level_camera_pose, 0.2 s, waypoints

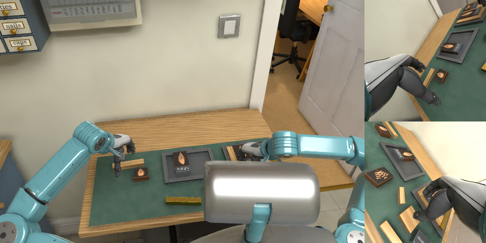R 212 764 672, 0 100 1, -47 -1 88, 57, tips 15 11 125, 22 83 126, 4 83 125. L -208 697 652, 0 100 0, -29 0 -96, 89, tips 15 5 125, 21 -99 126, 4 -99 125. Camera 1729, -2 63 77, 100 3 0
R553691418500600501453499588057t500500500i500500500m500500500 L448674413500600500471500404089t500500500i500500500m500500500

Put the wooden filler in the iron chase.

R555691415500600501465499594057i499499500 L448674413500600500471500404090
